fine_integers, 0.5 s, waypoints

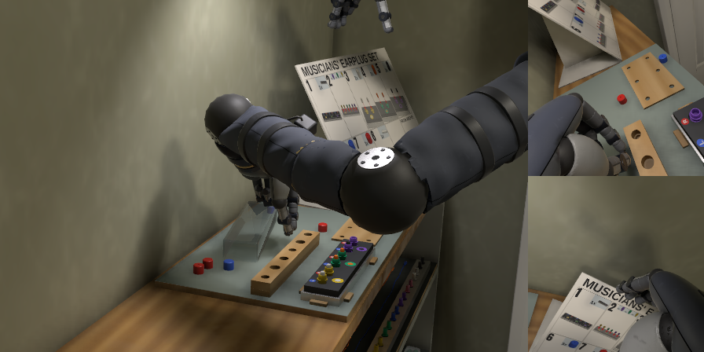R 551 46 344, 0 0 -100, 100 0 0, 96, tips 15 -12 123, 21 106 124, 4 106 125, -13 107 122, -28 104 102. L 472 315 51, -17 -13 -98, -39 92 -5, 0, tips 15 -38 124, 17 -55 126, 7 -44 68, -10 -41 61, -21 -40 55. Camera -274 1198 446, 65 -71 -27, -74 -68 3
55052,4636,34421,22214,22213,-9,9600,1494,-1195,12309,2112,10563,12425,394,10617,12531,-1255,10667,12163,-2816,10435,10224,47177,31462,5093,5741,-28858,1376,0,1542,-3766,12444,1667,-5510,12557,667,-4390,6784,-980,-4075,6095,-2135,-4039,5470

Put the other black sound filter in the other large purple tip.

55006,4653,34408,22214,22213,-5,9600,1493,-1193,12310,2112,10562,12425,393,10616,12531,-1256,10666,12164,-2816,10434,10224,43925,29827,7593,7136,-28611,1485,0,1605,-4289,12231,1722,-4977,12385,664,-4387,6767,-982,-4159,6009,-2096,-4000,5488
